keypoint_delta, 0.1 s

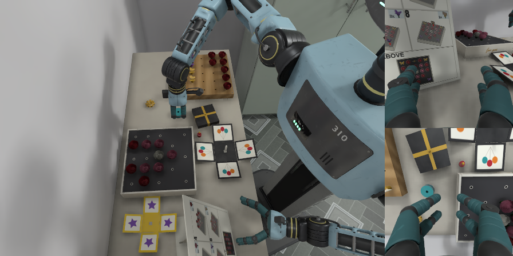R -57 754 547, -1 100 0, 5 0 -100, 28, tips 19 -22 131, 19 22 131, -19 22 131, -19 -22 131. L 162 827 154, -95 26 19, 20 0 98, 112, tips 19 66 131, 19 -66 131, -19 -66 131, -19 66 131. Base. Camera 1642, 0 85 53, 100 1 0

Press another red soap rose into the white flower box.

R526500560502499499503499499i500500500m500500500r500499500 L500500500500500500500500500t500500500i500500500m500500500 B500500500
